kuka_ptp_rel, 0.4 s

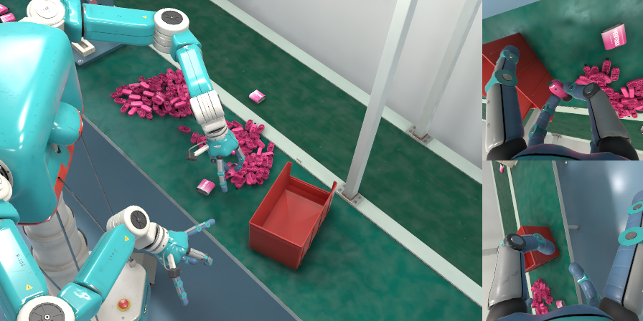R joints 61 72 -74 133 28 -71 -69, 473 -269 187, 71 1 -70, -65 38 -66, 30, tips 0 -22 111, 96 0 108, 0 22 111, -96 0 108. L joints 77 28 -72 86 -115 77 -117, 528 40 157, 29 -10 -95, -94 17 -31, 12, tips 0 11 124, 75 0 122, 0 -14 123, -75 0 122. Torso joints 449. Camera 539 -938 1376, 1 64 -77, 100 2 3

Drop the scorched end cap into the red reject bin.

R: PTP_REL {A1 0.04, A2 0.08, A3 0.03, A4 0.03, A5 0.07, A6 0.04, A7 -0.02}
R: GRIP(30.2)
L: PTP_REL {A1 3.31, A2 -8.74, A3 0.20, A4 -18.82, A5 -4.79, A6 -13.21, A7 -10.79}
L: GRIP(0.3)
